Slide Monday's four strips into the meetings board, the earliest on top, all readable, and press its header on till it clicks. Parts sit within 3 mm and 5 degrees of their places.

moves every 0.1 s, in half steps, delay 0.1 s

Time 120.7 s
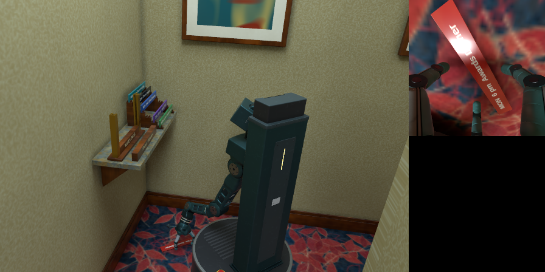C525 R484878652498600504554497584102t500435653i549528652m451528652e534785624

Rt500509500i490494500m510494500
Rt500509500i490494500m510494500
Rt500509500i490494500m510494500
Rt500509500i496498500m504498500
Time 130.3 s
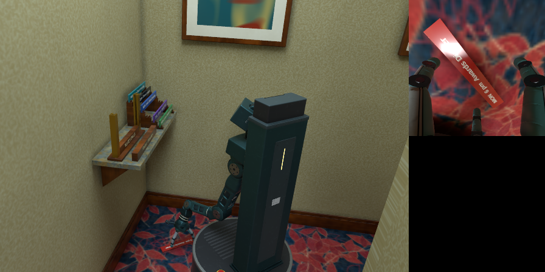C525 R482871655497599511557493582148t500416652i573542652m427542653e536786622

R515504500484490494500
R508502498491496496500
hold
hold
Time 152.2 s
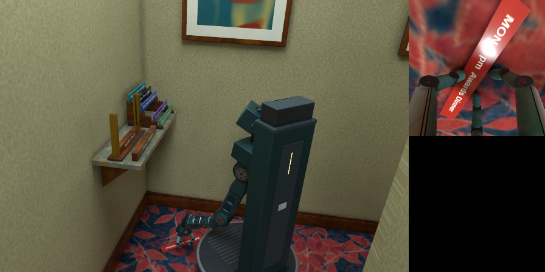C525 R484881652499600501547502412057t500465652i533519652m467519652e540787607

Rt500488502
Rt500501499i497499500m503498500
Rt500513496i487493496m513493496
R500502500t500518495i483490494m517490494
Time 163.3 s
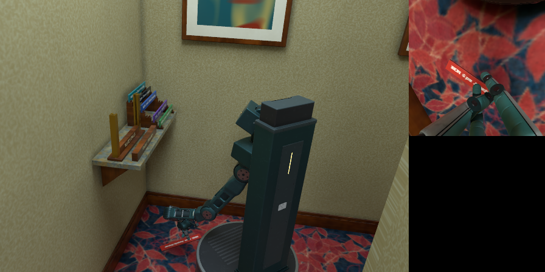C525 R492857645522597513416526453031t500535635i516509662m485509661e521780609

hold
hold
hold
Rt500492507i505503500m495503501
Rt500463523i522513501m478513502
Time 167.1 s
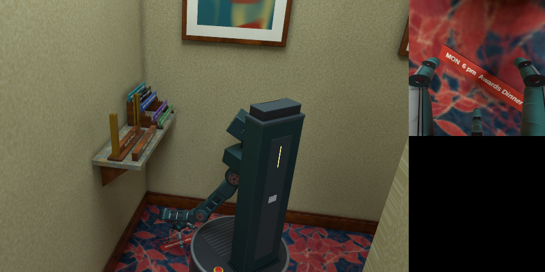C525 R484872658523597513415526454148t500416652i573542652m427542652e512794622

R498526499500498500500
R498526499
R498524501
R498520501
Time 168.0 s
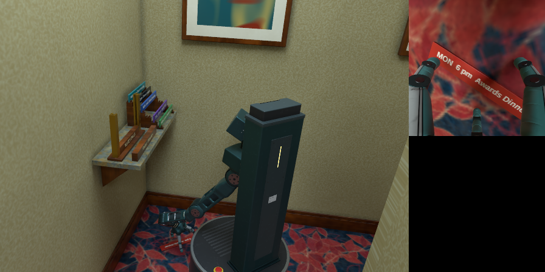C525 R483879658523597513415526453148t500416652i573542652m427542652e506790624

Rt500506503i497498502m503498502
Rt500535510i484490507m516491507
Rt500568508i462478511m538478510
Rt500591492i453473508m547473508
R504504499t500585474i458476505m541476504
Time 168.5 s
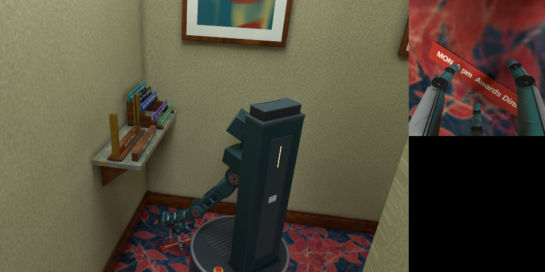C525 R482878658522597512415525453071t500480662i551529662m454526662e506790624

Rt500552476m528484500
Ri479488499m511493499
Rt500508493i483490498m507496499
Ri483490498m508495498
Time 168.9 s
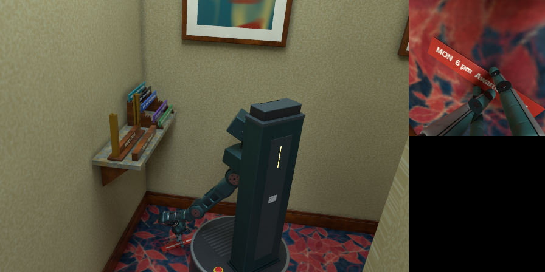C525 R483878658522597511415525453048t500533637i533519664m478513663e506790624

Ri481489497m509495498
R503504505i479488496m507496499
Ri476486495m507496499
Ri476486494m510494498
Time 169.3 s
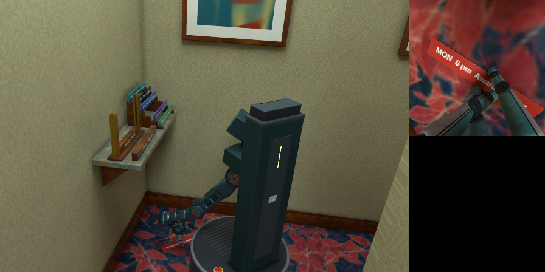C525 R483878658522597512415525453047t500535635i530517664m477513663e506790624

Ri475486494m510494498
R504504501i474485493m511493497
Ri473485493m513493497
Ri472484492m513492497
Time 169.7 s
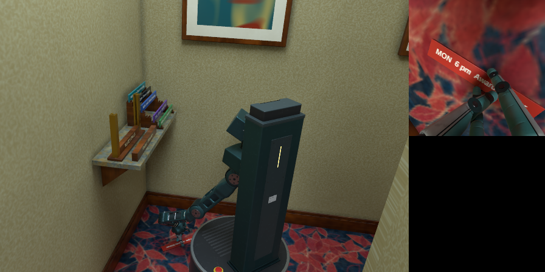C525 R483878658522597513415525453047t500535635i529517664m477513663e507791624

Ri469482491m515492496
R502506501497500497500m516491496
R502508501493500496500i468481490m517490495
R502510501493500496500i466481489m518490495
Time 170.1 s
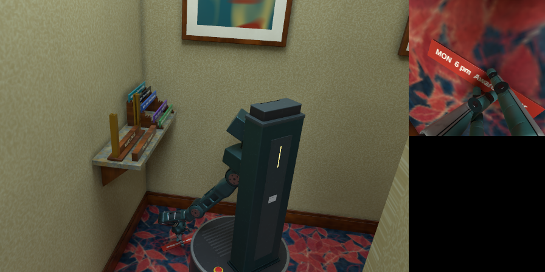C525 R483878659523597511415526453047t500535635i528516664m477513664e504788625

Ri465480488m519489494
R506508498i463479487m520488493
Ri461478486m522488493
Ri460477485m522487492
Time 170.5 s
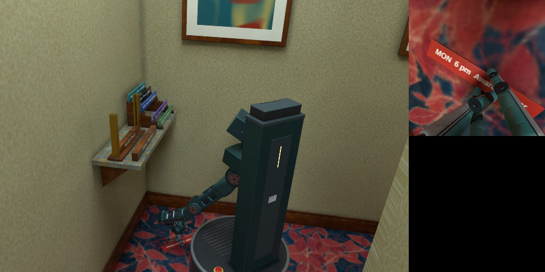C525 R483878659524597509416526453046t500535635i528516664m477513663e503787626

Ri459476484
Ri457475482m524486492
R506506498m525486491
R506504498i457475482m526485491
R504500499i457475481
R506498498499498498500i461477478m527484489
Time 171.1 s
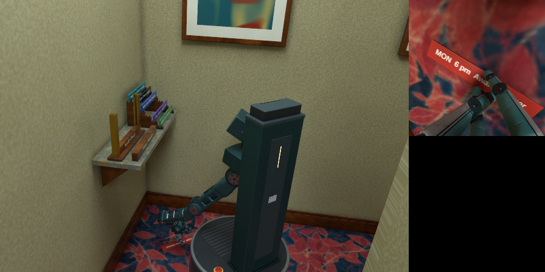C525 R482877659524597509416525453036t500535635i519511663m480511662e504788625

R506494498m526485490
R502488499m527484489
R502488499t500501500i505503503m509495496
Ri520512511m499501500
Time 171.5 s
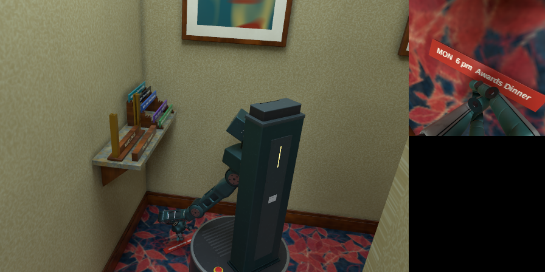C525 R483876658525597509416526452022t500535635i491495649m490506660e507790624

R500498500i523513512m496502501
Ri520511508
Rm496502501
Ri504502501
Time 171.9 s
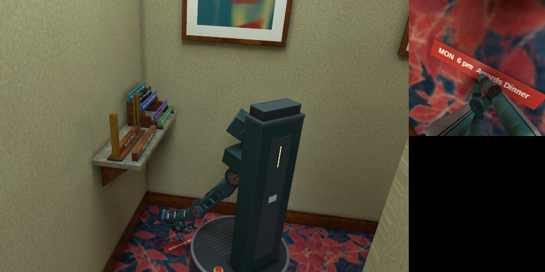C525 R483875658525596509416526452027t500536635i512507661m487508661e507790624

Rm498501501
Rt500494505i504502501m496502501
Rt500469520i517510501m482510502
Rt500437528i538522499m462522499
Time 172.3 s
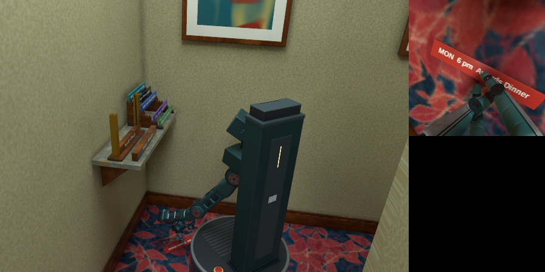C525 R483875658525596509416526452031t500527642i519511662m480511662e507790624

Rt500411518i548527493m455526494
Rt500413499i543525489m458524489
Rt500443491
Rt500470491
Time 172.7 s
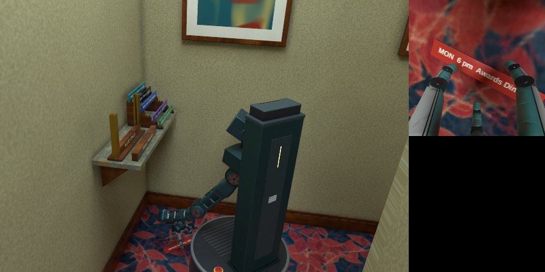C525 R483875658525596509416526452137t500427657i568539655m433539655e507790624

hold
hold
B496500500
B484500500
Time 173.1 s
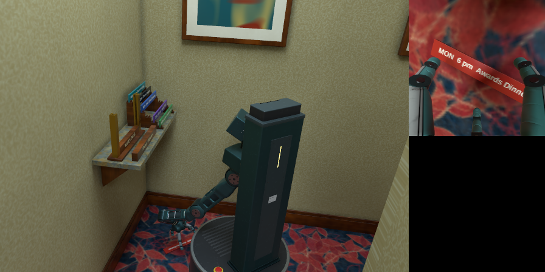C525 R483875658525596509416526452148t500415653i573542652m427542652e507790624

B469500500
B460500501
B463500501
B477500500
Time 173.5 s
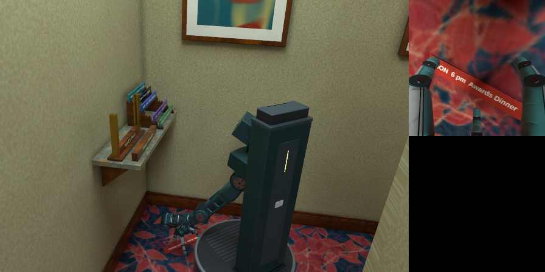C525 R491875647525596509416526452148t500415653i573542652m427542652e515790612

hold
hold
hold
hold
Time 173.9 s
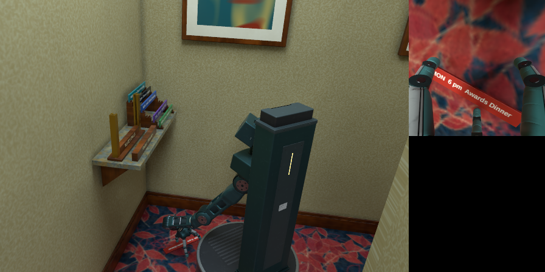C525 R492875645525596509416526452148t500415653i573542652m427542652e516790611

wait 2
R500494500e500494500
R500482500e500482500
R500464500e502468499
R500450500e508462498
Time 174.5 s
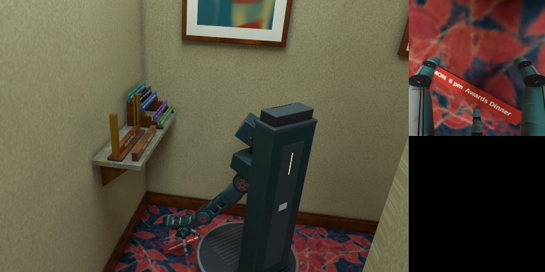C525 R492873645525596509416526452148t500415653i573542652m427542652e516787611

R500446500e509462495
R502452499e506462498
R502456499e502458499
R500460500e496452501
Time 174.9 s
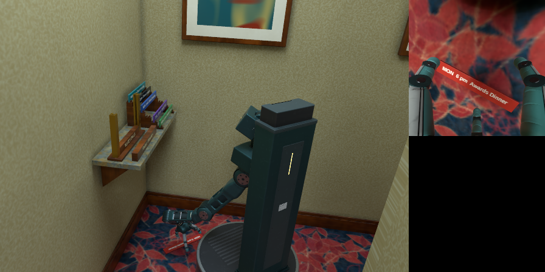C525 R492862645525596509416526452148t500415653i573542652m427542652e517779610

R500472500e487450506
hold
hold
hold
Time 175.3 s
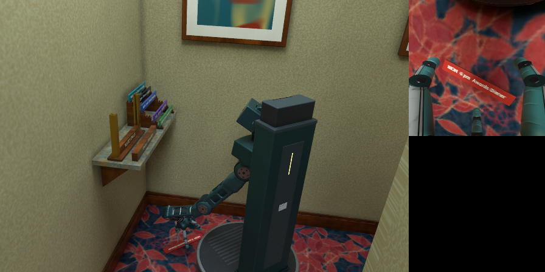C525 R492858645525596509416526452148t500415653i573542652m427542652e516773611

hold
hold
R498502501498490501500t500505500i496498500m504498500
R499506502496480501500t500510500i491495500m509495500
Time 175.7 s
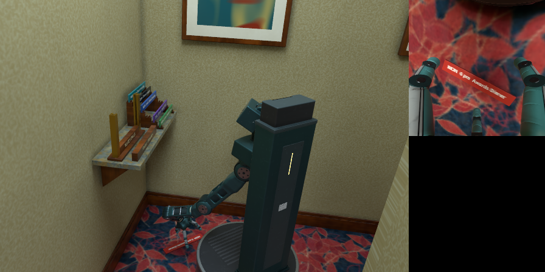C525 R492858645525596509416526452148t500416653i573542652m428542652e516773611

R501510502494470502500t500511500i489494500m510494500
R500512500493466504500t500509500i490494500m510494500
R500514500493464504500t500507500i490494500m510494500
R499514502493464504500t500505500i490494500m510494500
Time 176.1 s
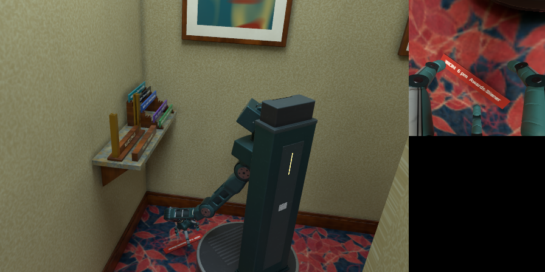C525 R492860645521597509428522434124t500428653i561535653m440535653e523778607

R499514502494462502500t500505499i490494500m510494500
R498514501493462504500t500506499i490494500m510494500
R499512498493464504500t500508500i491495500m509495500
R500512500493464504500t500509500i496498500m504498500
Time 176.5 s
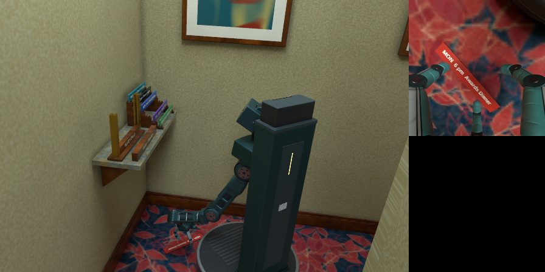C525 R491863645517598509448517416101t500436652i548528653m452528653e529781605

R499512502495464503500t500509500i496498500m503498500
R497512503493462504500t500509500i498499500
R496514501492462502500t500501500i493496499m507496499
R498514501493464504500t500513499i479488496m521488496
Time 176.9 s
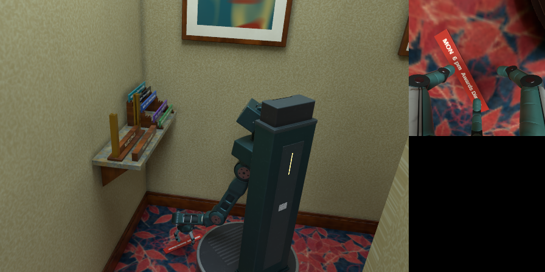C525 R490865646512599508472511405087t500447652i544525653m456525653e536784603

R498514501493464504500t500501500i499499500m501499500
R498512501493464504500t500501500i506503501m494503501
R496512501493464504500
R499512502493464504500t500499500
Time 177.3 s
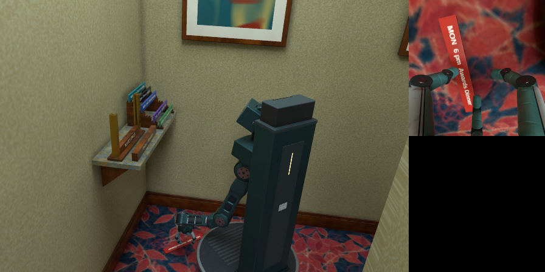C525 R490868646509599505497506400079t500450652i540523652m460523652e541785602

R498512501493462504500
R498512501495464503500
R498514501493464504500
R499514502492464502500
